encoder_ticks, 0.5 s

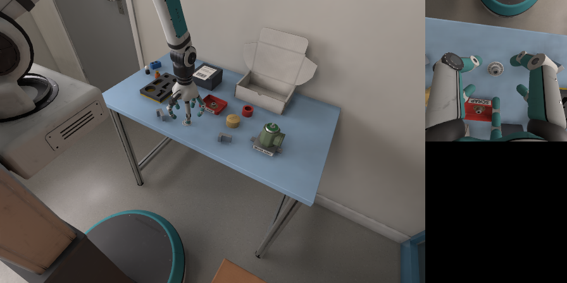R joints 10 53 109 0 18 -49, 520 -83 58, 0 0 -100, 78 62 0, 89, tips 0 -53 146, 50 -16 146, 31 43 146, -31 42 146, -50 -17 146. Torso joints 835. Base. Camera -86 -473 667, 62 27 -74, 44 -89 5
2165,2652,3290,2046,2249,1495,89,0,-53,146,50,-16,146,31,43,146,-31,42,146,-50,-17,146,835,0,0,2048

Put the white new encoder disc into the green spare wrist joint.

2167,2680,3274,2044,2238,1500,78,0,-46,147,44,-15,146,27,37,146,-27,37,146,-44,-14,146,835,0,0,2048
